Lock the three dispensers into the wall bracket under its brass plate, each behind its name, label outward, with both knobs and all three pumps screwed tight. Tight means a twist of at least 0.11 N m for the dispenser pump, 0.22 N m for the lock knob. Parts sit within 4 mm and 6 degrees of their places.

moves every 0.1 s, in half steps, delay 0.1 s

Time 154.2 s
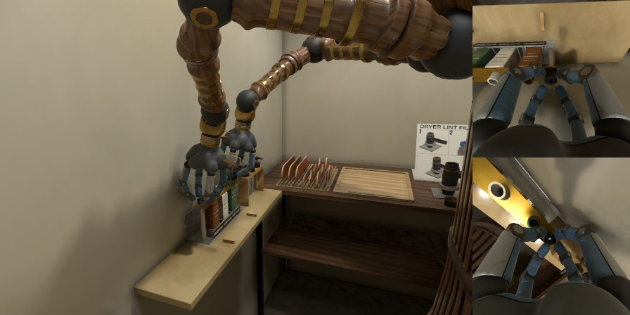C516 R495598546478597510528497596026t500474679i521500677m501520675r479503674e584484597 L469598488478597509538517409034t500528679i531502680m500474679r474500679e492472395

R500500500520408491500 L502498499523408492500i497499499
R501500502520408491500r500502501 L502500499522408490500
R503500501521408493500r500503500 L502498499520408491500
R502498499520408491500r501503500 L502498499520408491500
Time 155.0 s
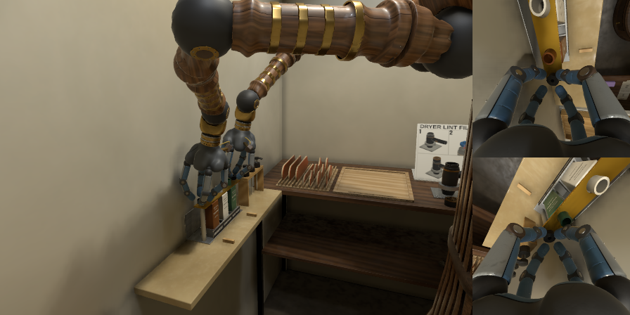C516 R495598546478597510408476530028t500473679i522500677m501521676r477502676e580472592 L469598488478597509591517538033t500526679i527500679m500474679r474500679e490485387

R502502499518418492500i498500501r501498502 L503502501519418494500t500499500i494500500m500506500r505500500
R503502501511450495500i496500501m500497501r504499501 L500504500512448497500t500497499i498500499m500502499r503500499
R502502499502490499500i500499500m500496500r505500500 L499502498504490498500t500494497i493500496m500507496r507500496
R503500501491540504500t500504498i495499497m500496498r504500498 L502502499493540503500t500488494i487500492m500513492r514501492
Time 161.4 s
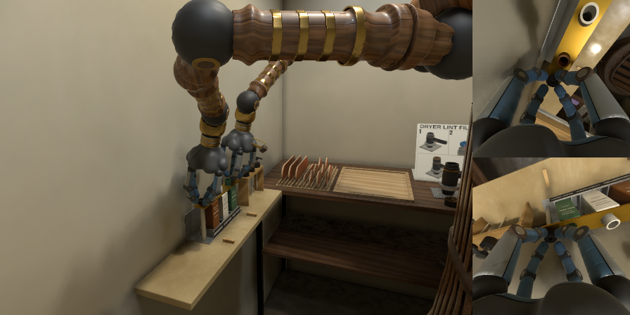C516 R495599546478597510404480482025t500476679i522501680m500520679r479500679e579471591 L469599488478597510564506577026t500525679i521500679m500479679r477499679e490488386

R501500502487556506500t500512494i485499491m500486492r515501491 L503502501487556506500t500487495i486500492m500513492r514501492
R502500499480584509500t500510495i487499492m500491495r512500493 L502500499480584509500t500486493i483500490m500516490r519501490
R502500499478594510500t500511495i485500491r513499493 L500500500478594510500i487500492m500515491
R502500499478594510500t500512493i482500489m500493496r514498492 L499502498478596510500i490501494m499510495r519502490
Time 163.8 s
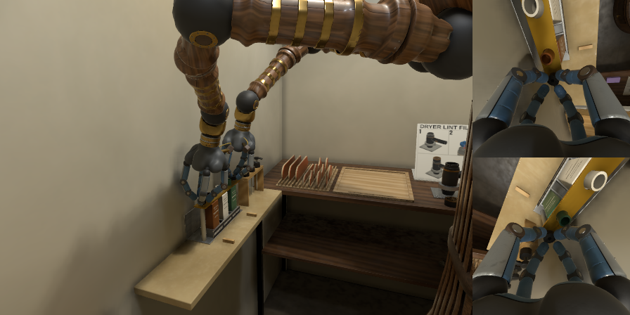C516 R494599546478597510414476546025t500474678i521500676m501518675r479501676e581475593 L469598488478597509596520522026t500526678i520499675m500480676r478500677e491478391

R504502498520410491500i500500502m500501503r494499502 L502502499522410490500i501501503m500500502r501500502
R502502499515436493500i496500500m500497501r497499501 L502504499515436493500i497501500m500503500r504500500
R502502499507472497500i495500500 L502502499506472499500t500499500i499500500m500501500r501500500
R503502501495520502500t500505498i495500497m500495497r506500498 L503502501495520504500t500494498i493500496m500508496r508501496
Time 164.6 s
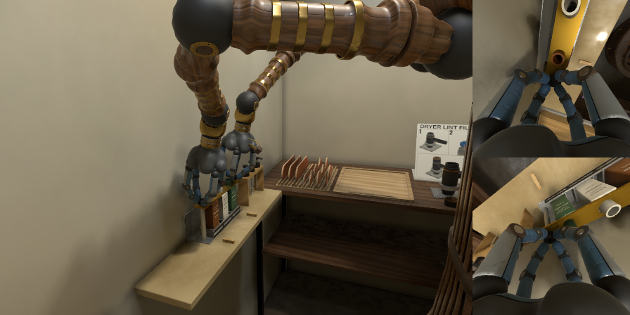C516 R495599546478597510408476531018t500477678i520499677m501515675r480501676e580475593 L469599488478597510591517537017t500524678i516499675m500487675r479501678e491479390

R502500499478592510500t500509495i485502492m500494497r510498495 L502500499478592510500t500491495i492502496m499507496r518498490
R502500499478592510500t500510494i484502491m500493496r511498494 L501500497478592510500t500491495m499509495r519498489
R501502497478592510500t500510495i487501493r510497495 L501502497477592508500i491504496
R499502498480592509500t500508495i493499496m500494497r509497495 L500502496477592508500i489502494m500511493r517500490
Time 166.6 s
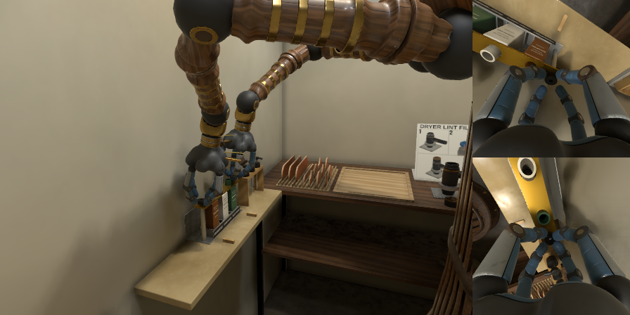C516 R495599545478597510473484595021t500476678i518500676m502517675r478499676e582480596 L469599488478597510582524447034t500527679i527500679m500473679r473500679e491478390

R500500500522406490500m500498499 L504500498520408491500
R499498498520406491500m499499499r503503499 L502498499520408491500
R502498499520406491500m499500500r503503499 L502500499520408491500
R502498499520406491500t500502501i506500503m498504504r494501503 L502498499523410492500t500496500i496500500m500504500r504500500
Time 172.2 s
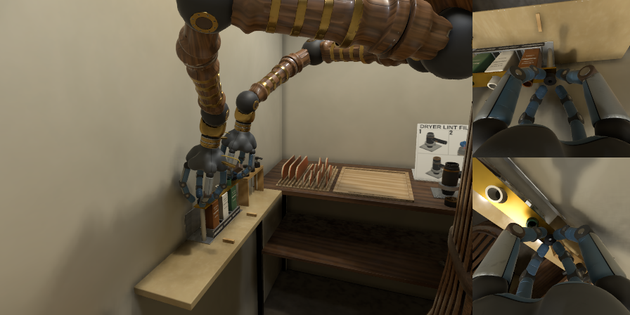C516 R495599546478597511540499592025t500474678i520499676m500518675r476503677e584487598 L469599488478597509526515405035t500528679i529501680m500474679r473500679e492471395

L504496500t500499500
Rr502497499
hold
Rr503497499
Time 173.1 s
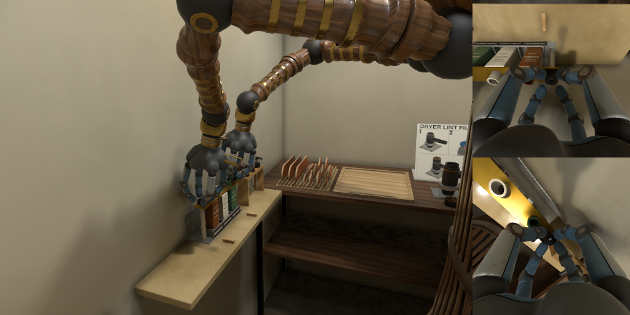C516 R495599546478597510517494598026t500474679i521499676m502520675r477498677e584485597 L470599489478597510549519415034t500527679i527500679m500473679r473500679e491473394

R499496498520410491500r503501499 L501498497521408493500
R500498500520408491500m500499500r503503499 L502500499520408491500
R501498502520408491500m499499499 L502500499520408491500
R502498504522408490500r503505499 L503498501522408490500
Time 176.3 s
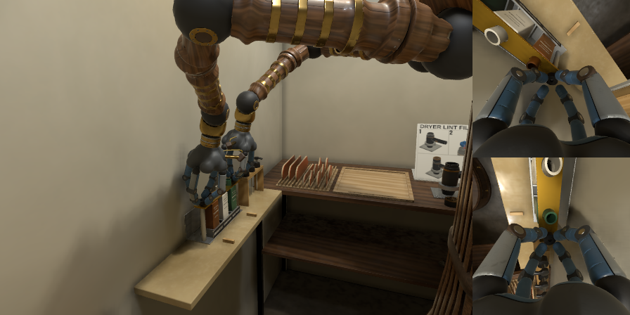C516 R495599546478597510446480582024t500475679i519501675m499519675r476500676e582479595 L469599488478597510594524474027t500525678i521498675m499478676r474501679e491478391

R502498499520408491500m500499500r503502499 L504500498520408491500t500499500
R504500498522408490500 L503498501522408490500
R502498499522408490500i502499504m501503504r499500503 L502500499523408492500t500501500i503502503m501499502r504499500
R502500499520408491500m501502503r499499503 L502502499521410493500i502502503m501500502r505499500
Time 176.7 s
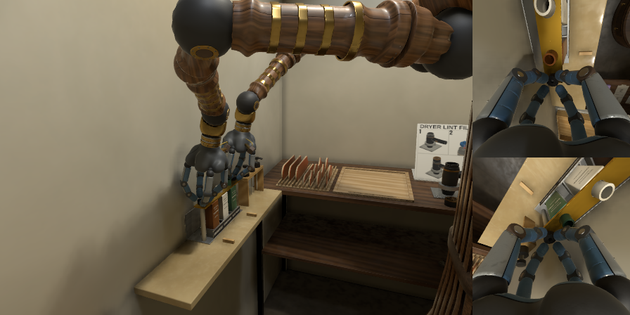C516 R495599545478597510406476523025t500475679i520501676m500519676r477501676e580474592 L469599489478597510588515545027t500525678i520499676m499478677r475501679e490484388

R502502499518416492500i505499503m500500503r500499503 L504504498518416492500i501501503m501501502r505499500
R503502501513446494500r504499500 L503502501513446494500i498500501m501503501r501500500
R503502501504484498500i498500500m500499500r501500500 L503502501504484498500t500498500i498500499m500502499r504500498
R502502499493534503500t500506498i490500496m500493496r507500496 L503500501494534505500t500493497i492500495m500508495r511501494
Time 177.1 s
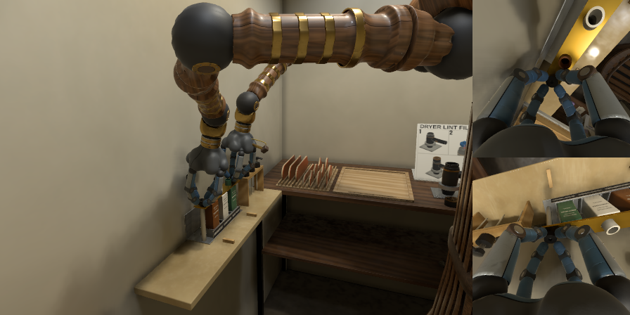C516 R495600546478597510404480482026t500475679i524500679m500520679r478500679e579472591 L469600488478597510564507577027t500526678i521500679m500479679r477499679e490488386

R502500499484574507500t500511495i482500492m500486492r513500493 L503500501484574509500t500489495i485500491m500515491r518501490
R502500499480590509500t500513493i480500489m499483489r518499489 L503498501480590509500t500489494i484501491m500516491r519500489
R502500499478592510500m499484490r517498490 L503498501478592510500t500491495i487501493m501514492
R502500499479592512500m499486492r516497491 L502500499478592510500t500492496i492502496m500508496r518499490
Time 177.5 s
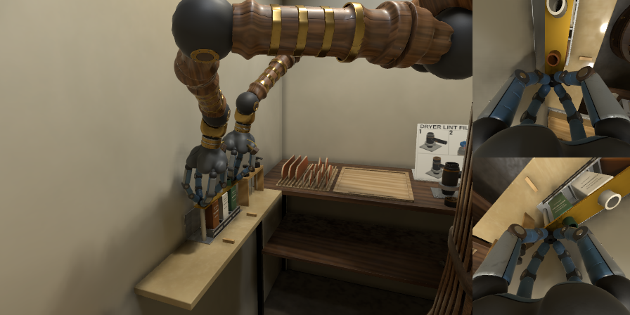C516 R495600546479597510410476536020t500477678i520499679m500517676r479502677e579475592 L469600488478597510593518532017t500522677i516499675m500485675r479501678e490484388

R501500497479592512500i481502489m499490495r516496491 L502500499477592508500t500492496i491502496m500508496r520499489
R501500497478592510500t500512494m499493497r515495492 L501502497477592508500m500509495r521499488
R500500496478592510500 L499502498477592508500i491504496
R500502496478592510500 L499502498478592510500i489502494m501511493r519499489
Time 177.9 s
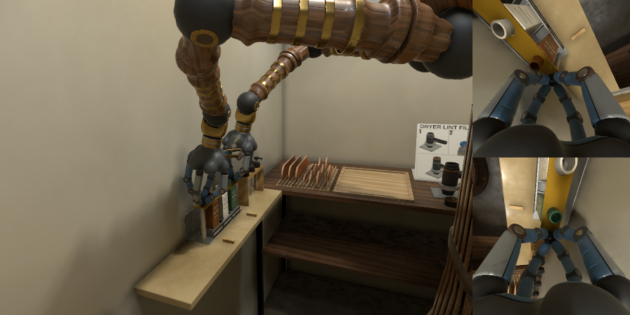C516 R495600546478597510458481589017t500477678i518501677m500514675r480502677e582479595 L470599489478597510589525462017t500521677i516498675m499484676r479500678e491478391

R498504496478592510500i490498494m498492496r516494491 L499504498478592510500r516500491
R498504496478590510500 L497506499478592510500m501504498
R498504495480582509500t500509495i493499496m498495498r511496494 L497506497480582509500m501501500r514501492e503480527
R496502495485550507500t500503499i498500499m499499500r503499499 L495502498487550506500t500497498i495503498m501495503r509500495
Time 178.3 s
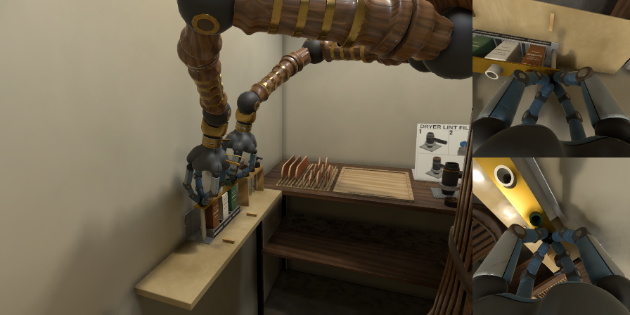C516 R495599546478597511533496594017t500477678i515500676m501514675r480502677e584487598 L470599489478597511534518408007t500520676i515496674m499494670r482500677e492471396

R496500495493520503500t500499500i500501500m500501500r499500500 L495500498493518503500t500503501i505504502m501486507r499500499
Rt500498500i502501500m500501500r499500500 Lt500506502i511504504m501480508r492499501
Rt500497500i503500500m500502500r499499500 Lt500506502i512503504r490499502
Rt500497500i503500500m501502500r499499499 L498502496500500500500t500505502i512503505m500489504
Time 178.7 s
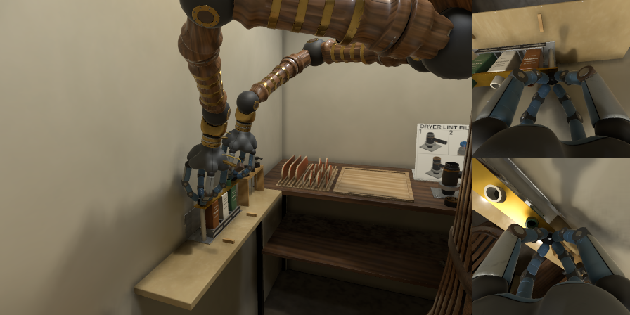C516 R495599546478597510541499591021t500476678i516501676m500516675r477504678e584488598 L469599489478597510526515405029t500525678i523499677m500477677r476500678e492469397

Rt500499500r500498499 Lt500502501i508502503r497500501
Li501500501
R501502497502490499500 L504498498503490501500t500499500i498500500
R501500497509456496500m502501500 L502498499509456496500
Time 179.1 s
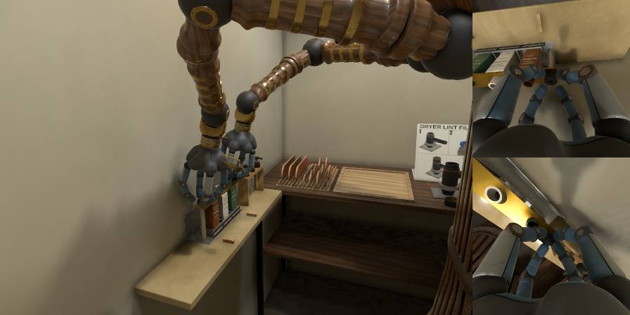C516 R495599546478597510539499592023t500475678i518501676m500517675r476503677e584487598 L469599488478597510528516405035t500527679i528500680m500473679r473500679e492470397

R501500497516422493500m503501501 L502498499518424492500i498500499
R499500498520408491500 L501498497520410491500
R499498498520406491500 L503498497520408491500
R502498499520406491500m499499500r502500499 L502498499522408490500
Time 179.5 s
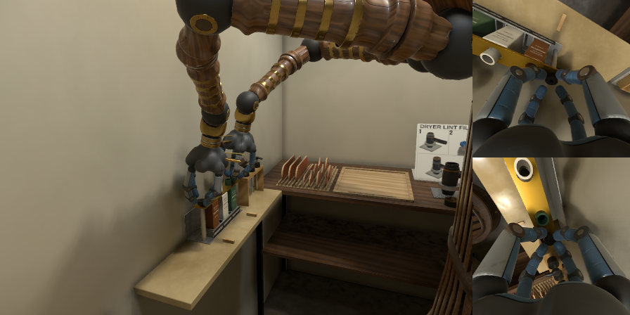C516 R494599545478597510476485596024t500475678i518501676m503518676r475501677e582482596 L469599488478597509580523444034t500526679i526500679m500473679r473500679e491473394

R502498499520406491500r502501499 L502498499523408492500
R503498501522408490500r503502499 L502500499521408493500
R502496499521408493500 L502500499520408491500
R502498499520408491500 L502498499522408490500
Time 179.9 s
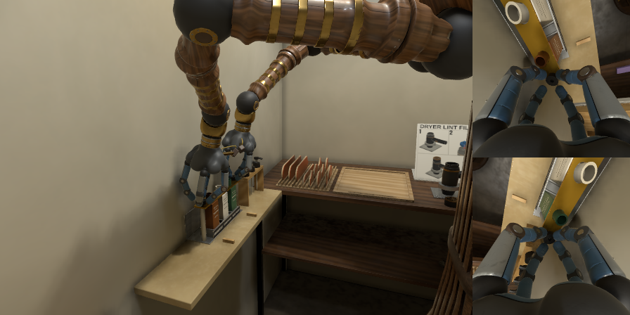C516 R495599546478597510419476553023t500475678i518501676m501518675r477502677e581476594 L469599489478597510597521513034t500526679i526500679m500473679r473500679e491478391

R502500499522408490500t500503501i505499503m499502504r501498502 L504500498520408491500t500495500i496500500m500505500r504500500
R502502499522410490500 L504500498520410491500
R502502499518420492500t500499500m499501502r502498501 L502504499518420492500t500495500i495500500m500505500r505500500
R501502502511452495500t500502499i499499500r501499499 L500502500512452497500t500499500i495500500m500505500r505500500
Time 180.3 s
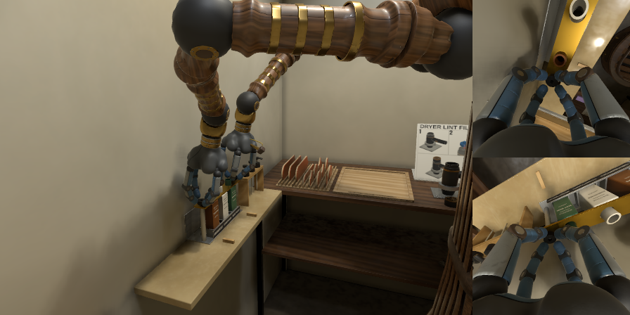C516 R495600545478597510403479487025t500475679i523500679m500520679r478500679e579472591 L470599488479597510568508573026t500523680i523500679m500477679r477500679e490484388

R501502502500496500500t500507496i491500495m500492495r508500495 L502502499501494502500t500497499i499500499m500502499r502500499
R502502499489544505500t500512494i484500491m500485491r514500492 L502502499490544507500t500493496i493500496m500509495r509501495
R502500499482578508500t500509496i487500494m500489494r510500495 L500502500482580508500t500487493i486500492m500515491r515501491
R502500499480590509500t500510496i487500494m500488494r511499495 L500500500480592509500t500486492i484500491m500518490r518500490
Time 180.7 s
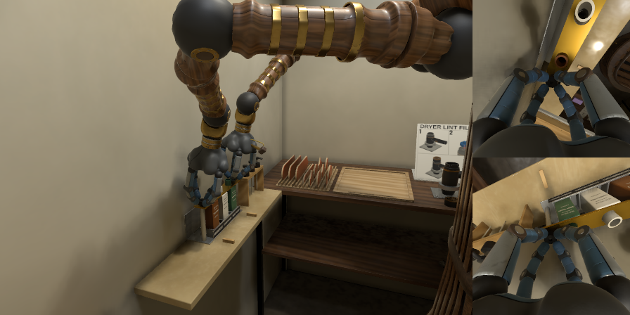C516 R495600546478597510404477513020t500477678i521500678m500517677r480501676e580474592 L470600488478597510583514554022t500521679i519500677m500480678r478500678e490482390

R502500499480594509500t500511495i484500492m499488494r512498494 L500500500480594509500t500487493i486500492
R501500497478594510500t500512494i482501490m499486493r514498493 L499500498478594510500t500488494i489501494m500514492
R501502497478592510500t500510494i484501491m499490494r511498494 L499502498478592510500i492502495m500509495r518500489
R501504497478592510500t500511494m500493496 L499502498478592510500
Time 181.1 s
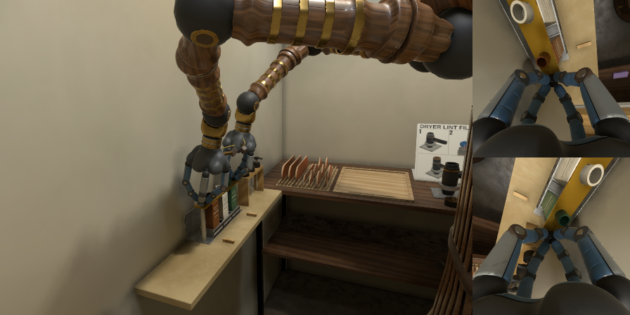C516 R495599546478597510432477569017t500477678i519500677m500514676r481501676e581477594 L470600489478597510597523493017t500520678i515498675m499484676r478500678e491478392

R499504498478592510500t500510495i492499496m500494497r511497495 L497502497478592510500t500488493i492504496r520499488
R498504496478592510500t500510495i493498496m500493496r511497494 L497502497476594511500t500489494i492504497r518499490
R498504495478592510500t500505497i496500498m499497498r505499497 L497504499476594511500t500494497i496502498m500505497r506500497
R496506495478592510500t500500499i500501499m499500500r499500500 L497504499478592510500t500499500i500499500m499500500r497501502
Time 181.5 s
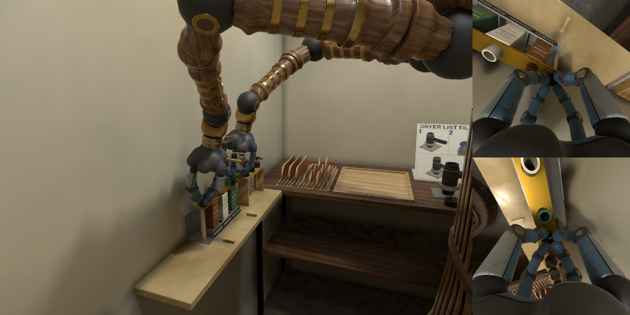C516 R495599546478597511504490599018t500477679i516500676m501514675r481501676e583484597 L470599489478597511560522423017t500521678i516498674m499484676r482501676e492471396

R496504495480578509500t500499500i501501500m499501501 L495504498480578509500t500501500i501500500m500499500r496500502
R497502497487544506500t500498500i503501500m499501501r499499500 L495502498487544506500t500501499i502500500m501498500r495499501
R498502496498500501500t500498500m499502500r499498500 L495500498498502501500t500501499i503501501m501496500r494499501e496520495
R499502494511452495500i503500500r499497500 L497498497509454496500t500501499i503501501e491546471
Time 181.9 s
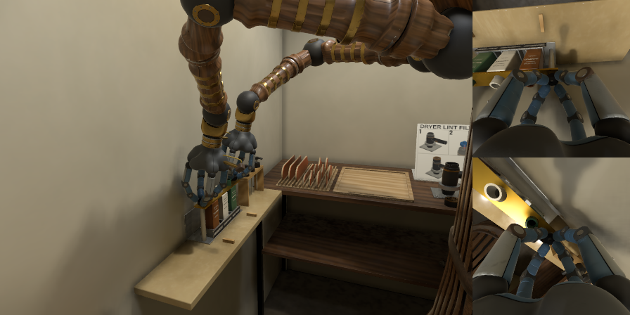C516 R495599546478597510537499593020t500475678i518501676m501515675r478504677e585487598 L470599489478597510530516406022t500524679i518497674m499483676r477501677e492471396

R499500494518420492500m499503501 L498498496518420492500i503501501
R500500496520408491500i501500500r500497500 L500500496520408491500t500500499
R501500497520404491500 L501500497521406493500i502500501
R502500499520404491500 L502498499521406493500
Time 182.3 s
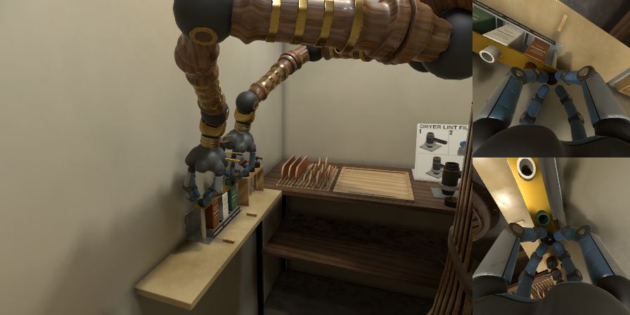C516 R495599545479597510473484595023t500475678i520501676m499518676r476499677e582481596 L469599488478597510581524447025t500524678i521499675m499480676r475500678e491478391

R500500500521406493500r502501499 L503500501522408490500i500499500
R500498500521406493500r503502499 L503500501522408490500i498499499
R502496499522408490500 L504498498521408493500i497500499m500499500
R502498499522408490500t500500501i505499503m500505503r498501501 L502498499521408493500t500500501i507502504m501495503r499500501
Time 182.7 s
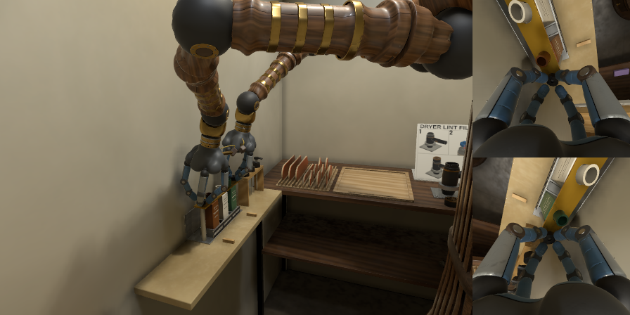C516 R495599546478597510417476550024t500474678i520501676m500518676r477500677e581476593 L469599488478597510596520517025t500525678i520498675m499480676r475500678e490483388

R502500499520408491500t500499501i502499503m500501503r495500502 L502500499520410491500t500497501i503502504m501499503r503500501
R503502501520408491500i501499503 L502502499520410491500t500496501
R502502499516426493500i497500501 L502502499517426494500t500500499i498501501m500504500r504500500
R502502499509460496500t500502499i499500499m500498499r501500500 L502504499510460498500t500501500i496500501r500499500
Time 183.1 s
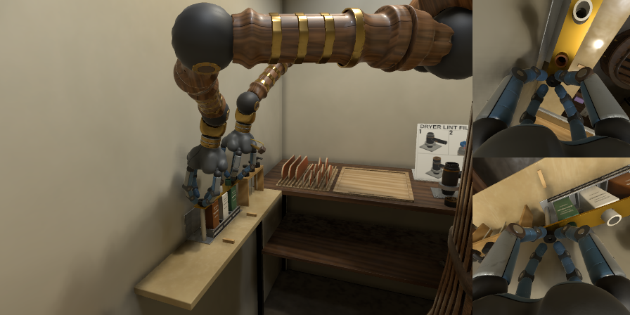C516 R494600546477597510403478491026t500474679i522500679m500520679r473500678e579473592 L469599488478597509571509570025t500523679i524500679m500478679r476500679e490488386

R502502499500506500500t500508497i492500495m500491495r509500496 L502502499500504500500i496500501
R503500501489554505500t500512494i486499491m501485491r516500492 L503500501489552505500t500493498i495500497m500505497r507501497
R503500501482582508500t500510496i487499494m501487493r513500494 L503500501482582508500t500488495i489500492m500513493r515501493
R503500501478590510500t500510495i487500493m500486492 L503500501478592510500t500485492i484501489m500518489r520500489
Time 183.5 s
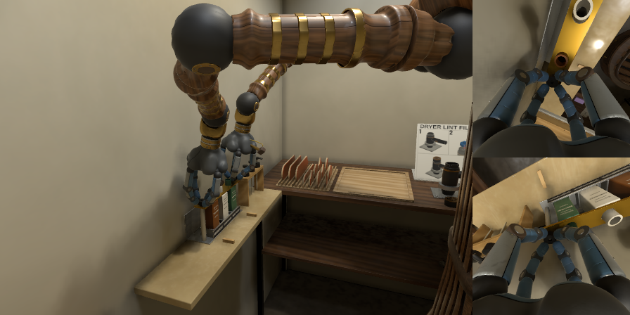C516 R494600546478597510404477517021t500476678i520500677m501517677r479501676e579474592 L469600488478597510585514550022t500522679i519499677m500481678r478500678e490487387

R504498498478592510500t500511494i484501491m499485491r510499495 L502498499478592510500t500487493i486501492m501518490
R501500497478592510500t500512494i483501490m498484491r510498495 L502500499480592509500i489501494
R501500497480592509500t500511494 L501502497480592509500i494502497m500510495r518500490
R501502497478592510500t500509496i488500494m499494498r507498497 L499502498478592510500m500511494r520500489
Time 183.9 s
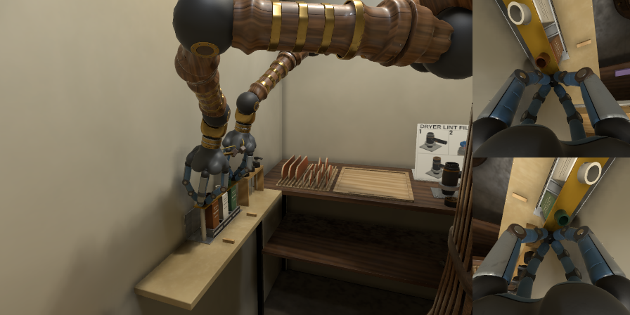C516 R495600546478597510441478578017t500477678i515501675m500513675r480501676e581479595 L470600489478597511595524480016t500521678i516498674m500485676r478500678e490480390

R501504497478592510500t500510495i494499497m499492496r509497495e508544512 L499502498478592510500
R500504496478592510500i490499495m499490494r511498495 L499502498478592510500e501488522
R500504496478592510500t500511494i489500494m499489494r512498494 L497504499476592511500
R498506495478590510500 L497504497478590510500i489501495m500513492r513501493
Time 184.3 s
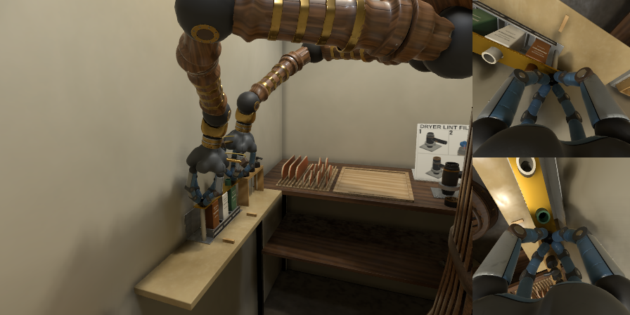C516 R495599546478597511508491599017t500477678i515500676m501513675r480502675e584486597 L470599489478597511556522420016t500521678i516499674m500485676r482499677e491475393

R498504495482570508500t500506497i494500496m499494497r505499497 L497504497481570506500t500489494i491501496m500511493r512501493
R498502495489536505500t500499500i500500499m500499500r499500500 L497502497489536505500t500495497i499502500m501502498r504500497
R496502495495512502500i501500500m500501500 L495500498496512502500t500503500i508502504m501492502r495500501
Rt500497501i503500500m500501500r499499500 Lt500505500i511502505m501488503r491500502
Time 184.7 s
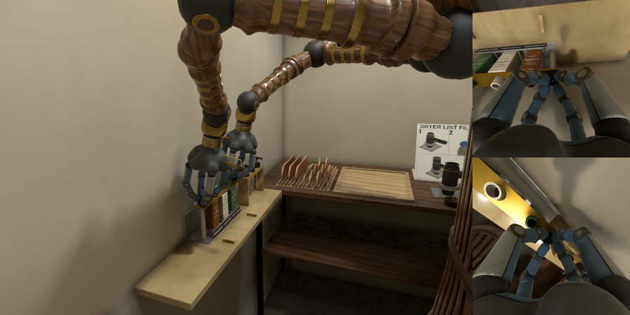C516 R495599546478597510541500591018t500477678i515500675m501515676r478503676e585489599 L470599489479597510525516405019t500523678i516498674m500485676r482500676e491472395

Rt500497501m500501500r499499500 Lt500505500i512502505m500488503r490500502
Rt500499500 Li512502506r494500502
L501502497i509501504
Rm501500500r500498499 Lt500500501i501500500m500499500
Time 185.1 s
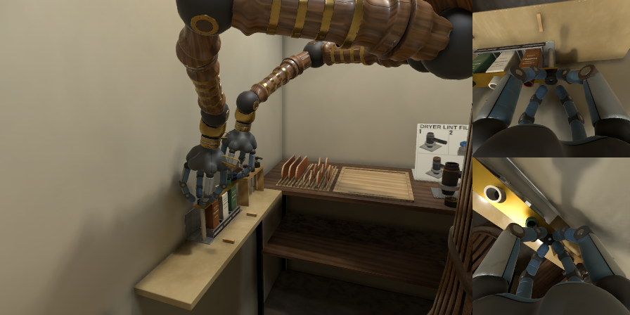C516 R495599546478597510541500591022t500475678i518500675m500516675r477503676e585489599 L469600489478597510526516405034t500527678i528500680m500473679r473500679e491473395

Lt500499500i498500498
Rm502500500r501497499 L503500497t500499500i496500498
L501500497
hold
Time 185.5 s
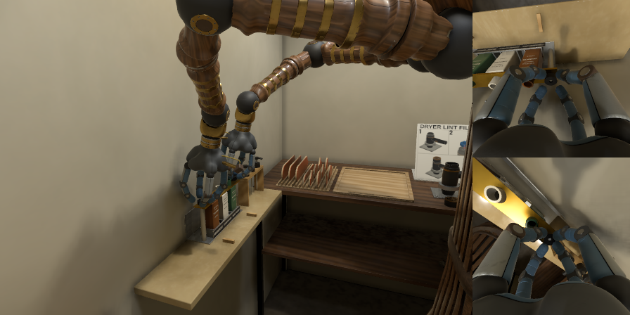C516 R495599546478597510541500591022t500475678i518500675m500517675r476501675e585489599 L469600488478597510526516405034t500527679i527500679m500473679r473500679e491473395

L501498497
Rr502499499
R500502496501498502500t500497500i503500500m502502500r499499499 L502498499502494499500
R500494496504490505500t500495501i509500502m502512503r494499502 L502498499509460496500
R502484495509482509500t500498501i507500503m501512504r494498503 L501498497516426493500
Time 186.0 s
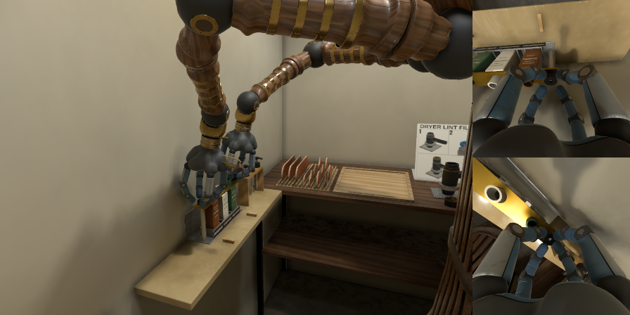C516 R495599546476597511539499592027t500472678i521500676m502519676r475500675e585489599 L469599488478597510538518409034t500527679i526500679m500473679r473500679e491473394

R504480498518464510500t500495500i511500502m499515503r490500503 L501498497520410491500
R505484498527436506500t500490500i514500502m498514501r487500502 L504496498520408491500
R505488498531420501500r490501501 L504498498521408493500
R504492498532416494500r495500500 L502498499521408493500e496536486
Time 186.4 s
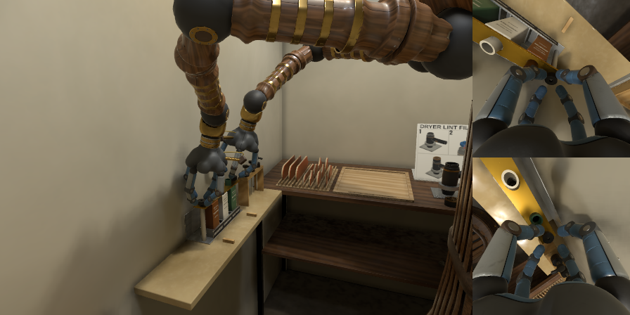C516 R495595545466593515497483599053t500463679i535500678m500536678r462500678e586481598 L469599488478597510588524459034t500527679i526500679m500473679r473500679e491477391

R502498499532416488500t500502500i499500500m500499500r501500500 L502500499520408491500
R502500499528418483500t500508500i495500500m500492500r508500500 L500500500520410491500
R500500500525420482500t500510500m500490501r511500501 L502500499520412491500
R502502499524420480500t500505500i495500500m500491500r510500500e469452461 L502498499521414493500t500496500i496500500m500504500r505500499
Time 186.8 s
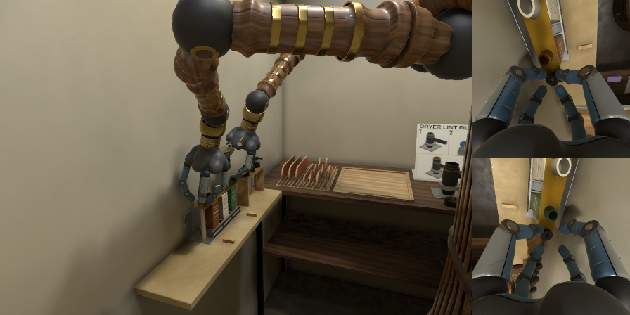C516 R494596545467593514438467571044t500469679i534500679m500532679r467500679e582470593 L469599488478597509594518528034t500527679i526500679m500473679r473500679e490484388

R503506501521422479500t500505500i495500500m500495500r505500500 L504500498519418494500t500495500r506500499
R500506500520424480500i495500500m500497500r504500500 L504502498519422494500t500495500i495499500m500505500r506500500
R500510500518426481500t500508500i491500500m500495500r505500500 L502504499513442494500t500501500i495499500m500505500r505500500
R500512500516426482500t500505500i489500500m500495500r505500500 L500502500505472498500m500505500r499500500
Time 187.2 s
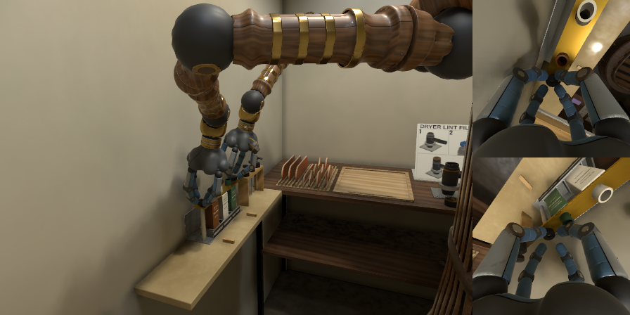C516 R495598545474596512406472519032t500474679i528500679m500526679r474500679e577463587 L469600488478597510565507576027t500524680i522500679m500478679r478500679e490490385

R500514500514428483500t500505500i495500500m500495500r506500500 Lt500493497i494500497m500506497r507500496
R499510503510450489500t500499500i495500500m500495500r506500500 L501502502494532505500t500487495i488500493m500511493r514500492
R499506503505478496500t500504498i497500498m500497498r504500498e494518501 L501502502484572507500t500486494i486500491m500513491r517500491
R501504502496514502500t500509495i489500494m500491494r509500494e512546527 L502500499480592509500m501514492r517500491
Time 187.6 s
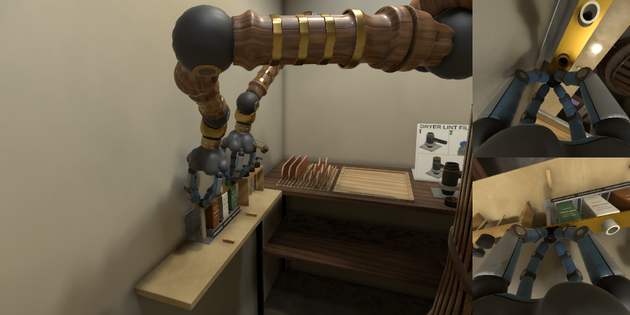C516 R495600545478597510404480481026t500476680i522500679m500521679r479500680e575463585 L469600488478597510575511566022t500522679i518499677m499481677r479499678e490489386

R503504501487558506500t500514493i482500490m500485491r515501491e525574546 L499500498478596510500t500488493i487502492m501515491r519501489
R501502502480586509500t500514493i481500490m500486492r516500491 L499502498478594510500i490502495m499509495
R500502500479594512500i481499489r516498491 L499502498478592510500t500488493i491502495r520501489
R499502498481594511500m500491496r515498492 L498502496478594510500
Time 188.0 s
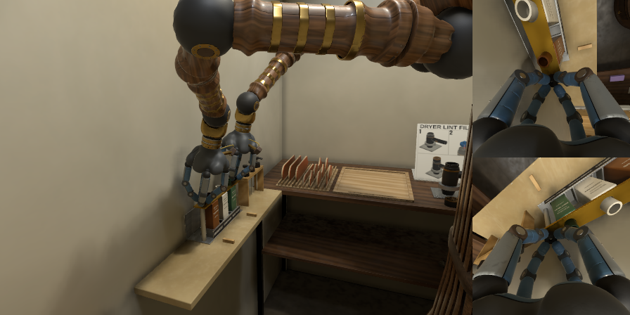C516 R495600546478597510410476535017t500478678i521500679m500515675r481501677e579474592 L470600489478597511597523490017t500520678i515498675m499484676r478499678e490481390

R499502498478594510500r514497492 L498502496476594511500
R499502498478594510500i480499488 L497504497476592511500
R497502499478594510500 L497504497475592509500t500493497i494502498m500506497r512500494
R497504497478594510500i485500491m500492495r513496493 L497506497477590508500t500499500i499500500m500501500r498501501
